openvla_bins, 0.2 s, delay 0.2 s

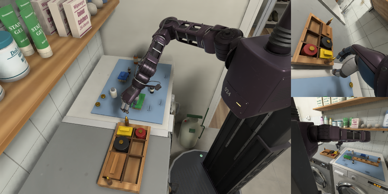R -70 52 819, -13 65 75, -67 50 -55, 32, tips 12 17 104, 20 62 105, 5 62 105, -8 34 55, -18 32 50. Base. Camera 1603, -1 -69 -72

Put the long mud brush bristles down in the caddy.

132 120 139 124 150 148 103 128 128 128 128 128 128 128 128 128 128 128 128 128 128 128 128 128 128
